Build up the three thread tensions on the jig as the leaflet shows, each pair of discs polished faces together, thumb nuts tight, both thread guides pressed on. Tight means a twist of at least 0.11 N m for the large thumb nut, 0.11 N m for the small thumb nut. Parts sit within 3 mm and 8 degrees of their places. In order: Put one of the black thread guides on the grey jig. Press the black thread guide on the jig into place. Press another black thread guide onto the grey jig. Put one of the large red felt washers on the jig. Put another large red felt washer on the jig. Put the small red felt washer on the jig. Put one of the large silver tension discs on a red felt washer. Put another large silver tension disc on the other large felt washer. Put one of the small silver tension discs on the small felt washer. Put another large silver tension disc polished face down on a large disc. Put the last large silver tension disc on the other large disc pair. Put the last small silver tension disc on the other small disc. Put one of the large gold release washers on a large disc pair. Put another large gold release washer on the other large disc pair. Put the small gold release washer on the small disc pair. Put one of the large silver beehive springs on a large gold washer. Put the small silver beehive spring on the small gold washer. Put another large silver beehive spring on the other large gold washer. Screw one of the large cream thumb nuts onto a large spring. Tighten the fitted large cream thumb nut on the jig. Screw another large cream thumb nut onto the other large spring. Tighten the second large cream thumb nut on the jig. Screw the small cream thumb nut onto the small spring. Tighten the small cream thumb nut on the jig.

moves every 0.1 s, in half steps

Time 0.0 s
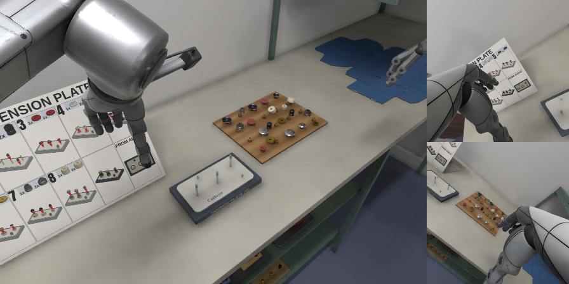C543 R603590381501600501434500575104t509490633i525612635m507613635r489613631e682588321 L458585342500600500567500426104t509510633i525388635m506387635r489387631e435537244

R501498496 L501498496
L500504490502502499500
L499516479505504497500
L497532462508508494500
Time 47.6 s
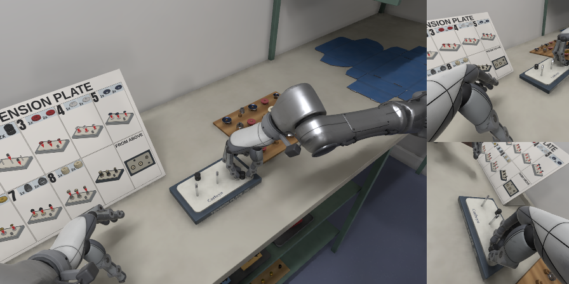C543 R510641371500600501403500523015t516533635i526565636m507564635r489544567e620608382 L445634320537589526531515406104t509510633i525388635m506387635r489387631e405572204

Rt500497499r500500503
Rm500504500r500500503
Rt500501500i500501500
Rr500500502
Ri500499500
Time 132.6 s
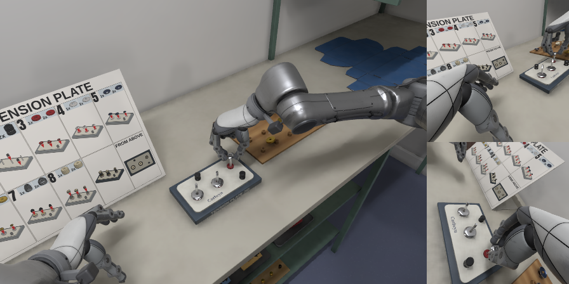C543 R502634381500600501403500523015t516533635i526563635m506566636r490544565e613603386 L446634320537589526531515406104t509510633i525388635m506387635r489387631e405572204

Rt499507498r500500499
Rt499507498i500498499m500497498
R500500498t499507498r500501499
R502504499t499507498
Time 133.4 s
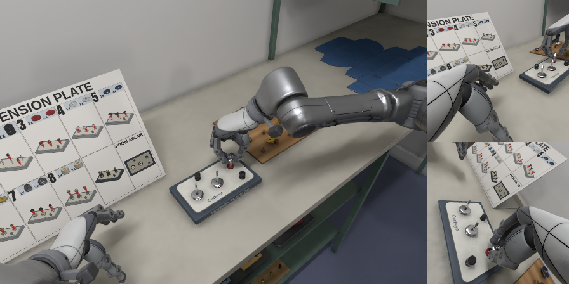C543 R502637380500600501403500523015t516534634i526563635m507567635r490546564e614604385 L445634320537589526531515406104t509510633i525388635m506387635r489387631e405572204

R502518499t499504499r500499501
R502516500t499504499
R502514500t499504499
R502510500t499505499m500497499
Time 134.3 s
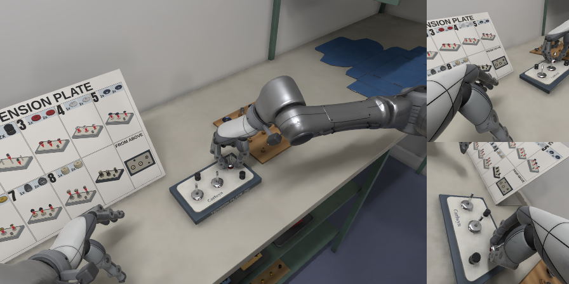C543 R502642380500600501403500523015t516533634i526563635m507567636r490545565e614607384 L445634320537589526531515406104t509510633i525388635m506387635r489387631e405572204

Rt499503499i500499500
Rt500501500i500499500m500499500
Rt500499500i500501500m500501500
hold
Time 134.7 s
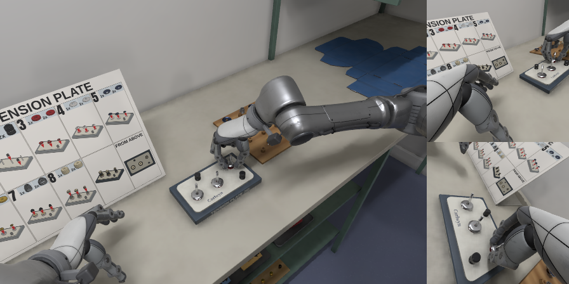C543 R502642380500600501403500523016t516532635i526563636m507567636r490545565e614607384 L445634320537589526531515406104t509510633i525388635m506387635r489387631e405572204

Ri500502500m500501500
Rt500499500i500502500m500501500
Rt500497500i500504500m500503500
Rt499494500i500508500m500506500r500500502
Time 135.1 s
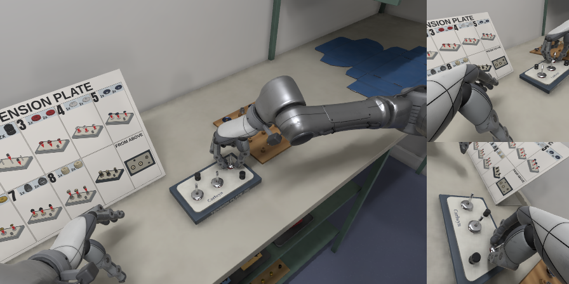C543 R502642380500600501403500523020t515531634i526565635m507569636r490545565e614607384 L445634320537589526531515406104t509510633i525388635m506387635r489387631e405572204

Ri500509500m500506500r500499504
Rt500497500r500499504
Rm500502499r500499503
Rr500500502
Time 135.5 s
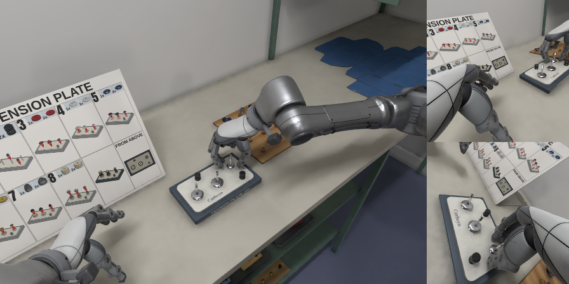C543 R502642380500600501403500523032t515526634i526574635m507575635r490543570e614607384 L445634320537589526531515406104t509510633i525388635m506387635r489387631e405572204

hold
Rr500500501
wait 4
R502498500
hold
hold
R502500499
hold
R500496498
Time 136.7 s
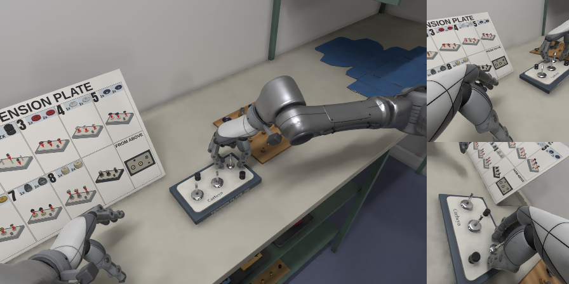C543 R502642381500600501403500523032t515526634i526574635m507575635r490543571e614607384 L445634320537589526531515406104t509510633i525388635m506387635r489387631e405572204

R501482496
R499464494
R499444496
R499430498
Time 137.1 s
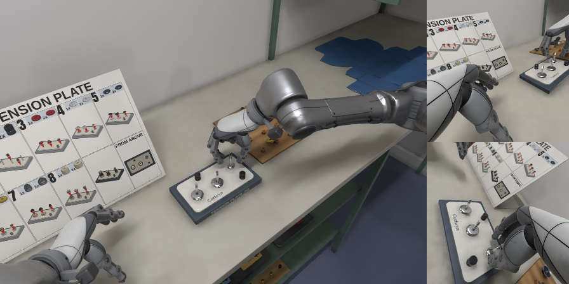C543 R502636380500600501403500523032t515526634i526574635m507575635r490543571e613604386 L445634320537589526531515406104t509510633i525388635m506387635r489387631e405572204

R499428514500498500500
R498438534500494500500t500499500i499502500m500501500
R499462557500488500500t499496500i499505500m500505500
R500484570500484500500
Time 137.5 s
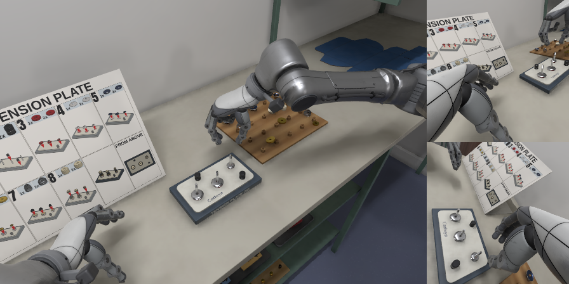C543 R501624385500600501402500520033t514526634i526575635m507576635r490543571e613595389 L445634320537589526531515406104t509510633i525388635m506387635r489387631e405572204

R502492577500482500500
R504492577500484500500
R502494579502484500500
R500498580502484500500
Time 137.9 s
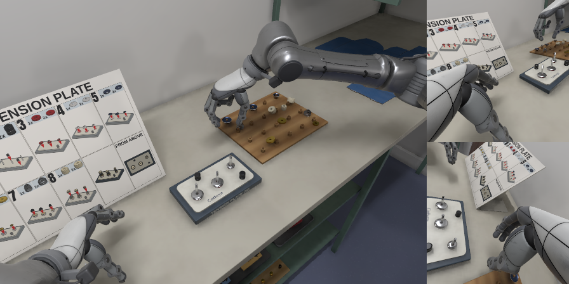C543 R502623403500600501400500506041t514522634i525579635m507580635r490543571e612591390 L446634320537589526531515406104t509510633i525388635m506387635r489387631e405572204

R500498580502484500500
R502498579500484500500
R502500579500484500500
R501504581502484500500
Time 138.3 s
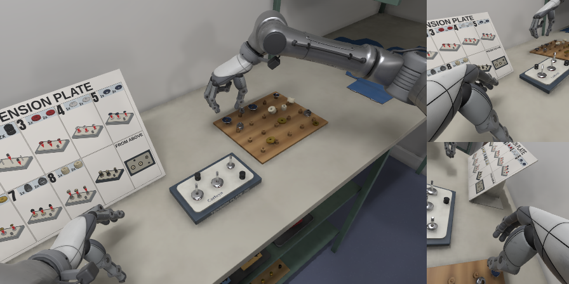C543 R502623420500600500400500494041t514522634i525579635m507580635r490543571e606589391 L445634320537589526531515406104t509510633i525388635m506387635r489387631e405572204

R499516572502484500500
R500530562502486500500
R500542535
R501548513
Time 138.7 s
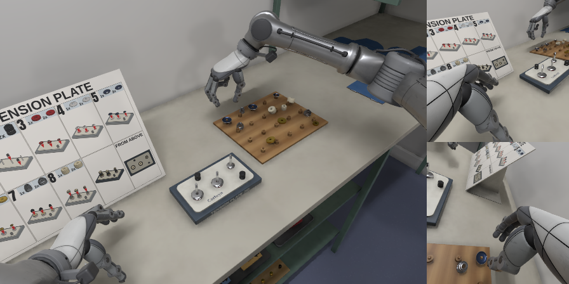C543 R501629433499600500401499485041t514522634i525579635m507580635r490543571e598591392 L445634320537589526531515406104t509510633i525388635m506387635r489387631e405572204

R502542499
R503530497
R501518496
R500514498
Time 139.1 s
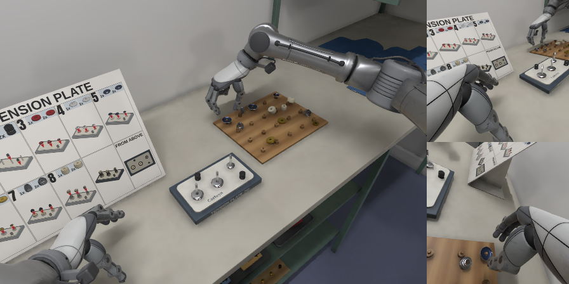C543 R501636433500600501401500485041t514522634i525579635m507580635r490543571e599595391 L446634320537589526531515406104t509510633i525388635m506387635r489387631e405572204

R502512499
R502510499
R501508496
R500506498
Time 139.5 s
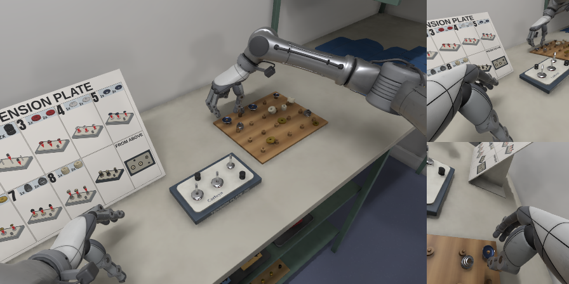C543 R501638433500600501401500485041t514522634i525579635m507580635r490543571e599596391 L446634320537589526531515406104t509510633i525388635m506387635r489387631e405572204

hold
hold
hold
R502502499
R502508499
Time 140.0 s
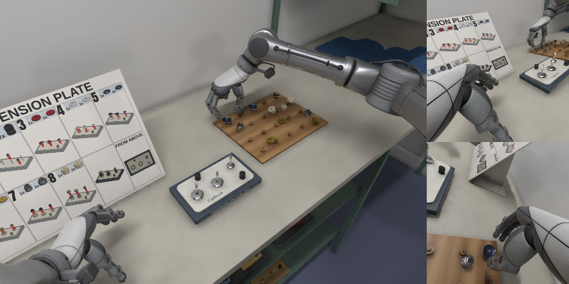C543 R501640433500600501401500485041t514522634i525579635m507580635r490543571e599596391 L446634320537589526531515406104t509510633i525388635m506387635r489387631e405572204

R501518496
R500522498
R502524499
R502520499
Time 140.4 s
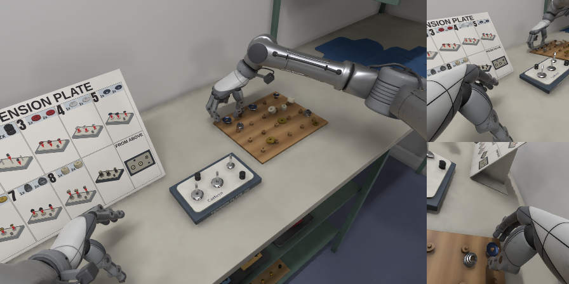C543 R502644433500600501401500485041t514522634i525579635m507580635r490543571e598598390 L445634320537589526531515406104t509510633i525388635m506387635r489387631e405572204

R500514498
R500506498
hold
hold
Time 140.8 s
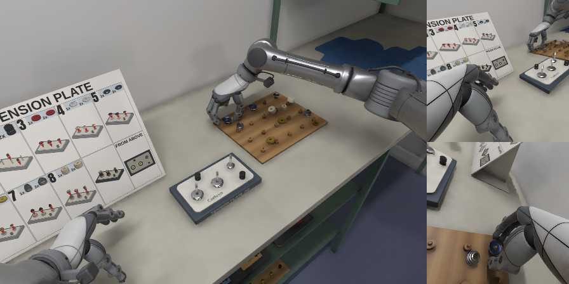C543 R502646433500600501401500485041t514522634i525579635m507580635r490543571e598600390 L446634320537589526531515406104t509510633i525388635m506387635r489387631e405572204

hold
Rt501506500i500497500m500497500
Rt501507500i500495500m500495500
Rt501507500
Rt501505500i500495500m500495500
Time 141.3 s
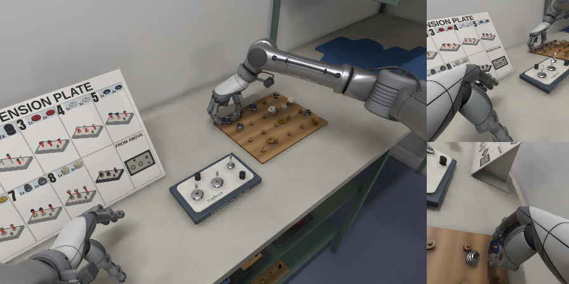C543 R502646433500600501401500485031t515529634i525575635m507576635r490543571e598600390 L445634320537589526531515406104t509510633i525388635m506387635r489387631e405572204

Rt501505500i500495500m500495500
Rt500499500i500495500
Ri501500500m500495500
Rt501504499i500498500m500499500
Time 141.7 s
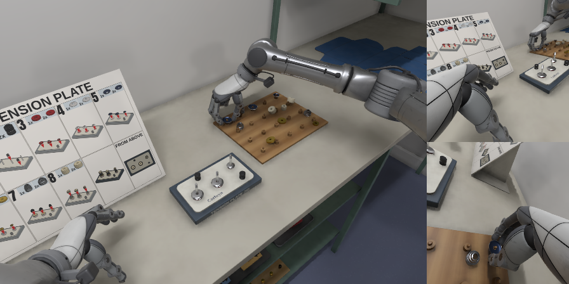C543 R502646433500600501401500485027t515528635i526572636m507570635r490543571e598600390 L445634320537589526531515406104t509510633i525388635m506387635r489387631e405572204

Rt501510498i500498499m500499499r500500498
Rt501509498m500501499r500500497
Rt501506499m500499499r500500497
Ri499496499r500500497
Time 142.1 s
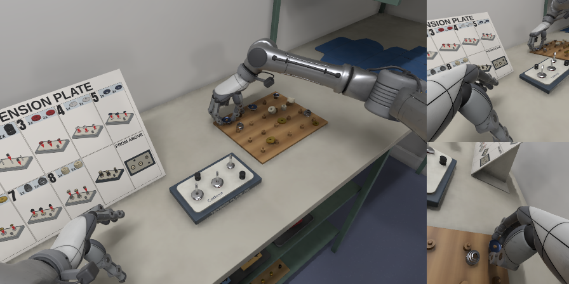C543 R502646433500600501401500485025t515531634i526572635m507572635r490543568e598600390 L446634320537589526531515406104t509510633i525388635m506387635r489387631e405572204

Rr500501498
Rr500501498
hold
R502490499
R504476499
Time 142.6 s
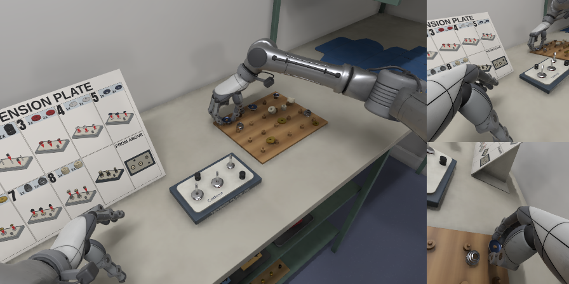C543 R502646433500600501401500485025t515531634i525572635m507571635r490544566e599599390 L446634320537589526531515406104t509510633i525388635m506387635r489387631e405572204

R502456499r500500499e496474507
R500436498t500506499
R497424497t500506499
R496420491t500506499
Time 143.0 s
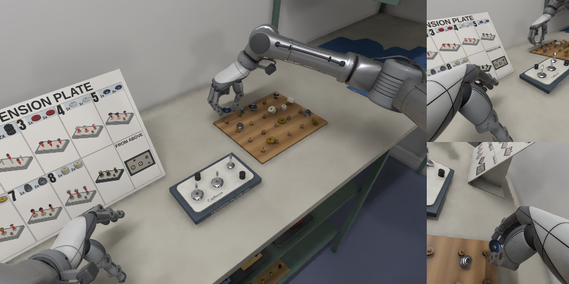C543 R502634433499600501401500485024t515531635i525572635m507571635r490544565e599593392 L446634320537589526531515406104t509510633i525388635m506387635r489387631e405572204

R493430476500502500500
R488446454500506500500t500506498
R484470437500510500500t500507498r500501499
R484486428498510500500t500507498
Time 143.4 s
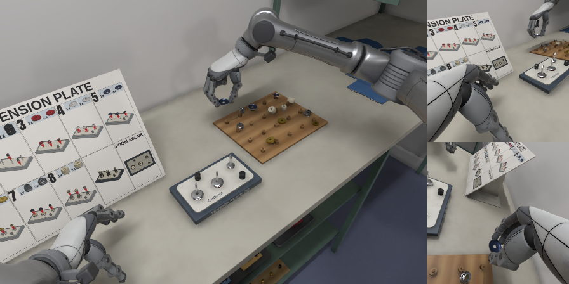C543 R499623425500600502401500489024t515531634i525572635m507571635r490545565e601589392 L446634320538589526531515406104t509510633i525388635m506387635r489387631e405572204

R483498424498510500500t500506499i500496499
R480502421500510500500
R478502421500510502500
R482500422500512502500
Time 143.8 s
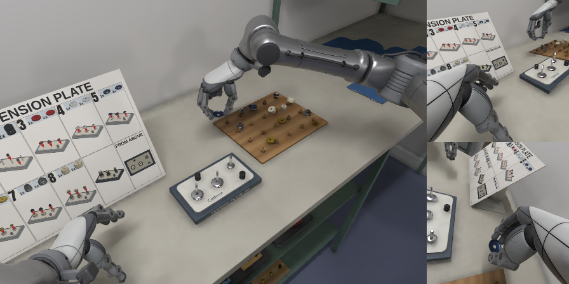C543 R495624409500600502400500497024t515531634i526572635m507571635r490545564e604591391 L445634320538589526531515406104t509510633i525388635m506387635r489387631e405572204

R483500424500512500500
R482502422498510500500
R482500422498510500500
R483498424498510500500
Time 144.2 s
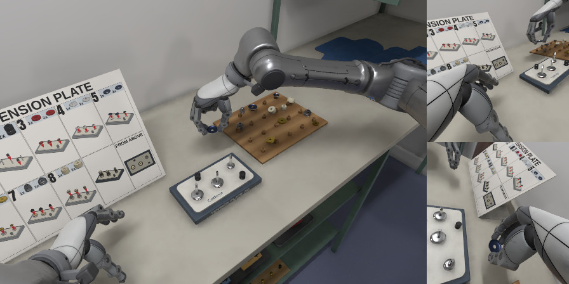C543 R491624395500600501400500504024t515531634i526572635m507571635r490545564e602594391 L446634320537589526531515406104t509510633i525388635m506387635r489387631e405572204

R483496426500510502500
R484496428500510502500
R486496427500510500500
R487496425500510500500
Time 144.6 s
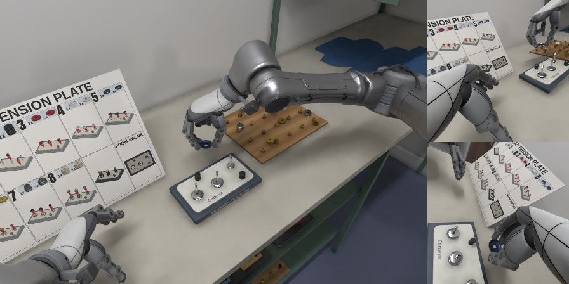C543 R487623379500600501401500513024t515531634i526572635m507571635r490545564e597598391 L445634320537589526531515406104t509510633i525388635m506387635r489387631e405572204

R483496422500510500500
R483498422500512500500
R482504428500512500500t500506499
R484514439498508500500t500506499
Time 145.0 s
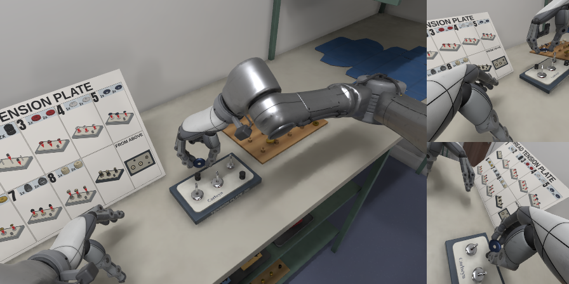C543 R483624363500600501402499521024t515531634i526572635m507571635r490545564e587603390 L445634320537589526531515406104t509510633i525388635m506387635r489387631e405572204

R489520458t500506498
R496524481500500498500t500506498
R501522496t500506498
R502518499500500500500t500506499
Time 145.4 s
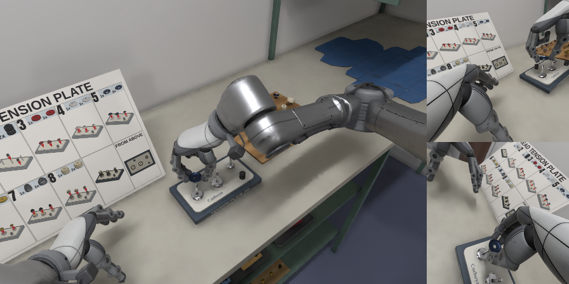C543 R482628358501600501403500523024t515531634i526572635m507571635r490545564e583607388 L445634320537589526531515406104t509510633i525388635m506387635r489387631e405572204

R502514500t500506499
R502512500t500506499
R502510500t500506499
R500506500t500506499
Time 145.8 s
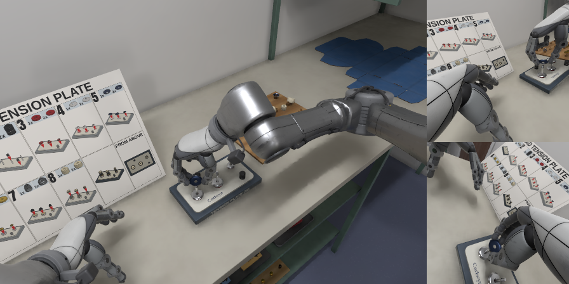C543 R482631358500600501403500523024t515531634i526572635m507571635r490545564e584609387 L445634320537589526531515406104t509510633i525388635m506387635r489387631e405572204

R500504500t500506499
R502502500t500506499
Rt500506498
Rt500506498
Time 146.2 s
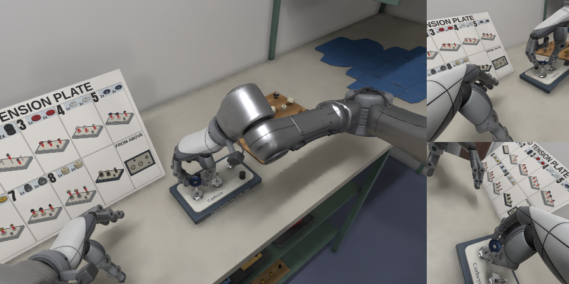C543 R481632358500600501403500523024t515531635i526572635m507571635r490545564e584609387 L445634320538589526531515406104t509510633i525388635m506387635r489387631e405572204

Rt500506498i499495499
Rt500506499
R502502499t500506499
R504504499t500506499
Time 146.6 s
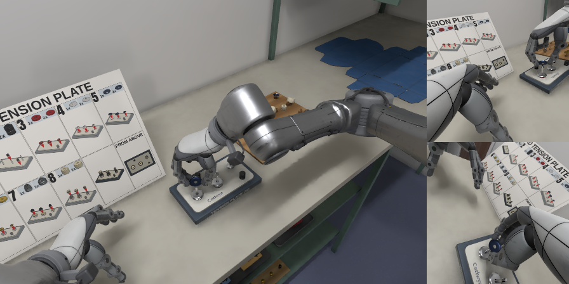C543 R481632358500600501403500523024t515531634i526572635m507571635r490545564e584609387 L445634320538589526531515406104t509510633i525388635m506387635r489387631e405572204

R504504499t500506499
R504504499t500506499
R502506499t500506499
R502506499t500506498
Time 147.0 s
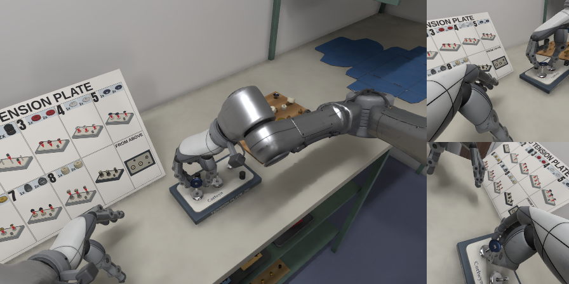C543 R482633358500600501403500523024t515531634i526572635m507571635r490545564e585610387 L445634320537589526531515406104t509510633i525388635m506387635r489387631e405572204

R502506500t500506498
R502504500t500506499
R500502500t499506499
Rt499506499
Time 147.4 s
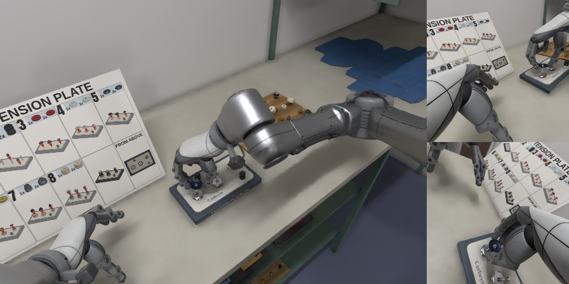C543 R482635358500600501403500523024t515531634i526572636m507571635r490545564e585611386 L445634320538589526531515406104t509510633i525388635m506387635r489387631e405572204

Rt500506499m500499500
R502498499t500506498
Rt500506498
Rt499506499
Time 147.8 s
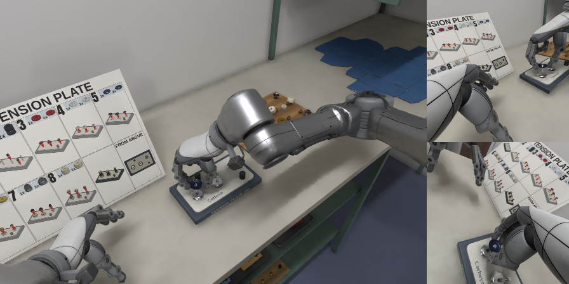C543 R482635358500600501403500523024t515531634i526572636m507571635r490545564e585611386 L445634320538589526531515406104t509510633i525388635m506387635r489387631e405572204

R502500499t499506499
R500504498t499506499
R500508498t499506499
R502512500t499506499
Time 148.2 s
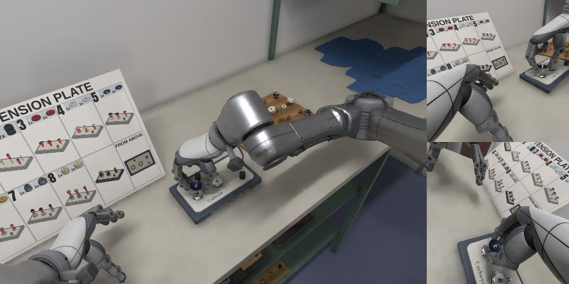C543 R481636358500600501403500523024t515531634i526572636m507571635r490545564e585611386 L445634320538589526531515406104t509510633i525388635m506387635r489387631e405572204

R502516499t499506499
R502516499t499506498
R504516499t499506498
R504514499t499506498
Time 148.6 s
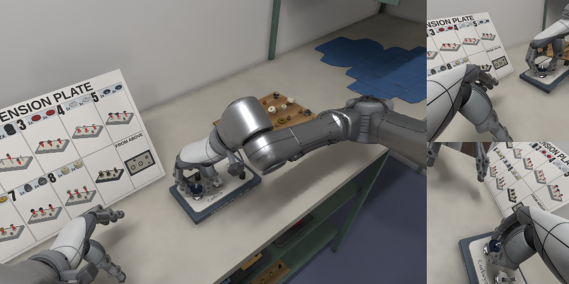C543 R482639358500600501403500523024t515531634i526572636m507571635r490545564e586614385 L445634320538589526531515406104t509510633i525388635m506387635r489387631e405572204

R502512499t499506499
R500508498t499506499
R502504499t499506499
Rt499506499
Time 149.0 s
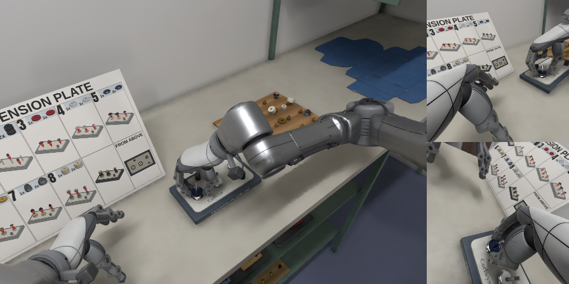C543 R482641358500600501403500523024t515531634i526572636m507571635r490545564e586615385 L445634320538589526531515406104t509510633i525388635m506387635r489387631e405572204

Rt499506499
Rt499506499
Rt499506498
Rt500503499i500498499
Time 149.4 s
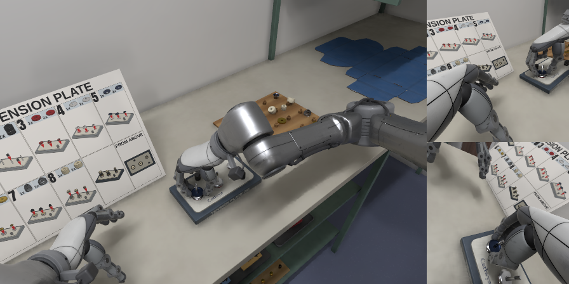C543 R482642358500600501403500523024t515531634i526572636m507571635r490545564e586615385 L445634320538589526531515406104t509510633i525388635m506387635r489387631e405572204

Rt500499500i500499500m500499500
Ri500501500m500501500
Rt500499500
Rt500499500i500501500m500502500
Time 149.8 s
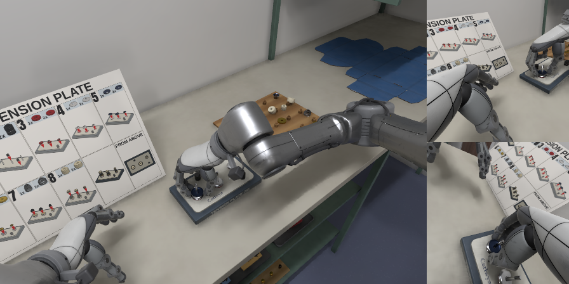C543 R482642358500600501403500523027t515530635i526573636m507572635r490545564e586615385 L445634320538589526531515406104t509510633i525388635m506387635r489387631e405572204

Rt500499500i500501500m500502500
Rt499495500i500505500m500505500
Rt499492500i500507500m500507500r500499503
Ri500505500m500505500r500499505
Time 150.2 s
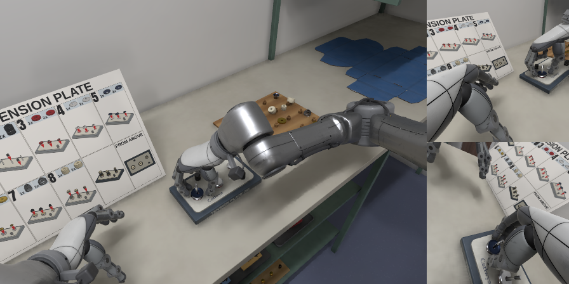C543 R482641358500600501403500523038t514524635i526579636m507578635r490545565e586615385 L445634320538589526531515406104t509510633i525388635m506387635r489387631e405572204

Rt499497499r500499505
Rr500499504
Ri499499500
Rr500499502
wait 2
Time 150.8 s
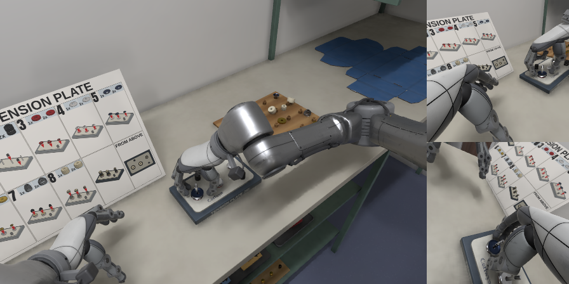C543 R482641358500600501403500523040t514522634i525579636m507579635r490543571e586615385 L445634320538589526531515406104t509510633i525388635m506387635r489387631e405572204

R500482500t500499500i500501499
R498464500
R500444500i500501500
R503432503500502500500e487452520
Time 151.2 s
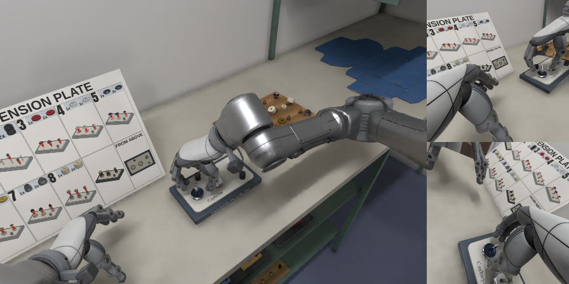C543 R481635358500600501403500523042t514522634i525580635m507579635r490543571e585611386 L445634320538589526531515406104t509510633i525388635m506387635r489387631e405572204

R508428516
R517438531500504500500
R526460547500510500500
R533482561500516500500
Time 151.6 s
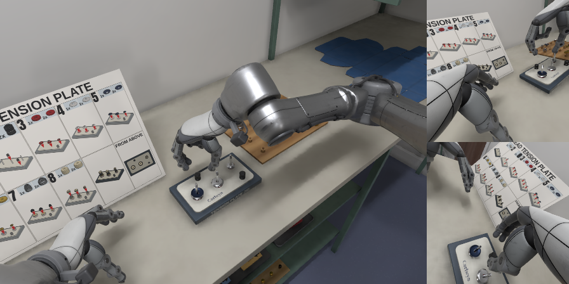C543 R484623364500600501404500526042t514522634i525580635m507579635r490543571e587602390 L445634320538589526531515406104t509510633i525388635m506387635r489387631e405572204

R535496568500518500500
R537500568500518500500
R537498570500516500500
R534494572502516500500
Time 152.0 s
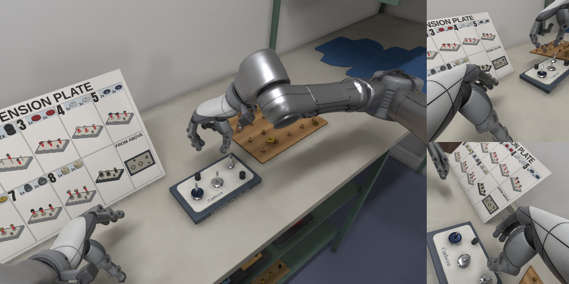C543 R491623379500600501408500538042t514522634i525580635m507579635r490543571e598599390 L445634320538589526531515406104t509510633i525388635m506387635r489387631e405572204

R532496571502516500500
R533500569500516500500
R533502569500516500500
R533502569502516500500
